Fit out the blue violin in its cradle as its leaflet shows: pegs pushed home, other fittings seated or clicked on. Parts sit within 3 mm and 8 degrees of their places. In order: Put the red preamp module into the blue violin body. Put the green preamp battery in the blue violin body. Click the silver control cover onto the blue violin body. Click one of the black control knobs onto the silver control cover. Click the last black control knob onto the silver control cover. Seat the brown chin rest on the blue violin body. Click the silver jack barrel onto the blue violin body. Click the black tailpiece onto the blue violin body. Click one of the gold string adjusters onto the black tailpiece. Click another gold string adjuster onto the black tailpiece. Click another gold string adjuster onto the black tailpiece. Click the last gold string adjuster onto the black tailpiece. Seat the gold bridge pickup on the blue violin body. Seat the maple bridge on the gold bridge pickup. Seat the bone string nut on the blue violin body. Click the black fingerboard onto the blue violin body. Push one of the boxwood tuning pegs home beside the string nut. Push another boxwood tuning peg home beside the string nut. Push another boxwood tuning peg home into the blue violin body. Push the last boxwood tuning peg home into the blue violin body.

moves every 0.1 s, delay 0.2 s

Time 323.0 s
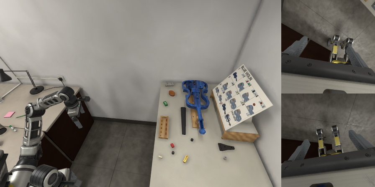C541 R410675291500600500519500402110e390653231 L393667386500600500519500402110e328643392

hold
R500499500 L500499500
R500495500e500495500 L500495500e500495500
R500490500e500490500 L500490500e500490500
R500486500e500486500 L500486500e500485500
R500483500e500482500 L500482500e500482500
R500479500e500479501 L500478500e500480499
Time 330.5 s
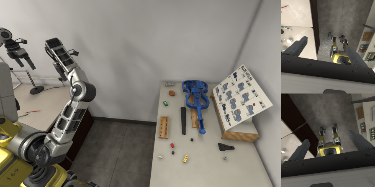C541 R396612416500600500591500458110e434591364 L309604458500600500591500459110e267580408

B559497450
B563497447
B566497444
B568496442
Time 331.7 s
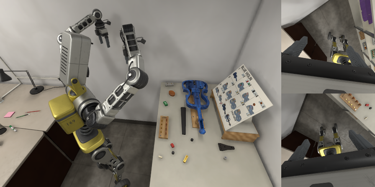C541 R482613444500600500560500420110e488591380 L426604522500600499560500420110e360580496

B561497449
B557497452
L499499499 B552498456
B547499459
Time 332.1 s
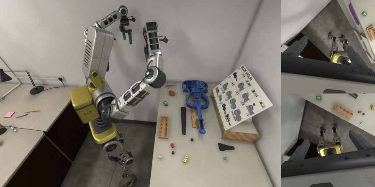C541 R516613443500600500544500410110e512591379 L475604530500600499544500410110e410580518

B543499464
B538499468
B532499473
B525499478
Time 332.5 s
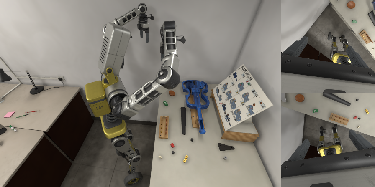C541 R536613439500600500533500406110e525591376 L505604531500600500534500406110e440580526

R498499500 B519500484
R498499501 L497500500 B513500489
L498500501 B507500495
B502500497
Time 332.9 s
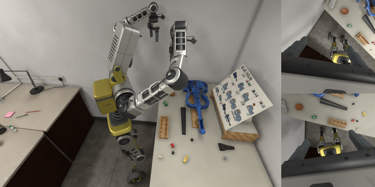C541 R545613437500600500528500404110e531591374 L519604529500600500529500404110e454580528

B499500492
B499500484
B500500476
R501501499 B501500468
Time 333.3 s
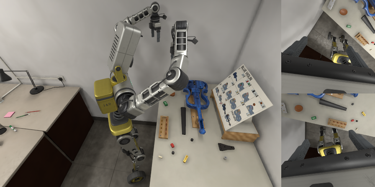C541 R545612434500600500526500403110e530591372 L522604528500600500526500403110e457580528

L501500499 B500500460
R500500499 B500500454
B500500448
B500500442
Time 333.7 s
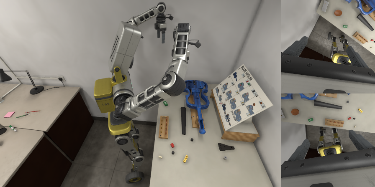C541 R546613422500600500514500401110e523591362 L533604518500600500515500401110e469580526

B500500436
R500500499 B500500432
L500500499 B499500428
B499500424
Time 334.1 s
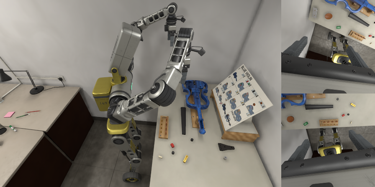C541 R543613402500600500495500400110e509591348 L550604499500600500495500400110e488580519

B500500422
B500500421
L501500500 B500500419
B500500419
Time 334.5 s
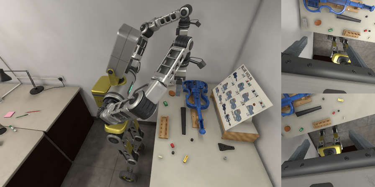C541 R535613379500600500471500404110e488591335 L564604471499600500471500404110e509580506

B499500420
B499500421
B500500423
B500500427
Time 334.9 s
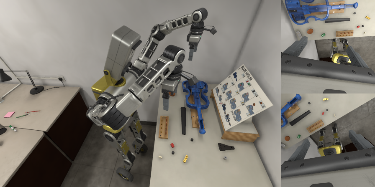C541 R522613361500600500451500413110e470591329 L571604444499600500451500413110e523580493

B500500431
B500500435
B499500440
B499500445
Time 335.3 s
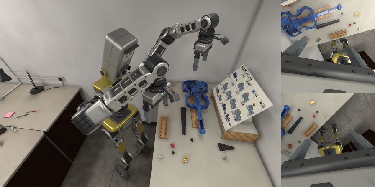C541 R504613344500600500431500428110e442591325 L571604413500600500431500427110e538580469

L500500501 B500500452
B500500459
R501500500 B500500466
L500500501 B500500473
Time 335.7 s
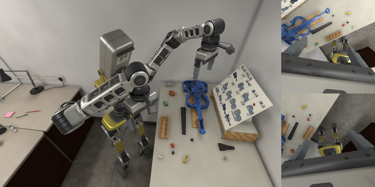C541 R490613336500600500421500439110e427591327 L568604394500600500421500439110e543580454

B500500481
R501500501 L501500501 B500500489
hold
hold
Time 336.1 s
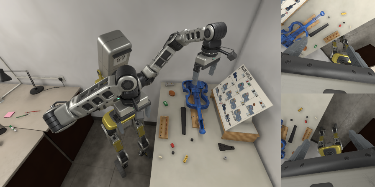C541 R485613333500600500417500444110e421591328 L566604386500600500417500444110e545580449

L500500501
hold
hold
hold
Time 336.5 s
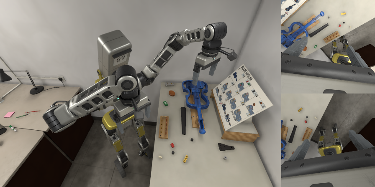C541 R485613334500600500417500444110e421591328 L566604387500600500417500444110e545580448

hold
L501501502500501500500
L503503505
L506506509501502500500
L508509512501504500500
L509511514501505500500
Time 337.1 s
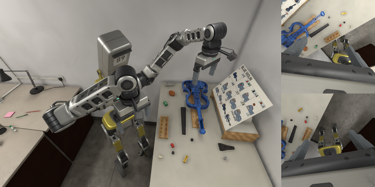C541 R485613334500600500417500444110e421591328 L567605388500600500417500445110e546580449

L509513517501506501500
L510516519501508501500e506509519
L511519521501509501500e506510521
L510523523501510501500e509514523
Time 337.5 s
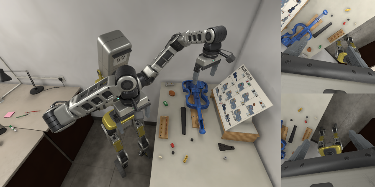C541 R485613334500600500417500444110e421591328 L571611396499600502411500454110e549585458

L508527524501512502500e510518524
L506530523501514503500e510522524
L504533522501516503500e511525524
L502536521500517503500e510528525
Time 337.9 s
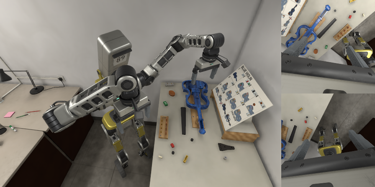C541 R485613334500600500417500444110e421591328 L574623407496600503404497471110e553593468

L499539519499518503500e510532524
L496542517498517504500e509536523
L494545513496515504500e508540521
L493547507495510505500e507542518
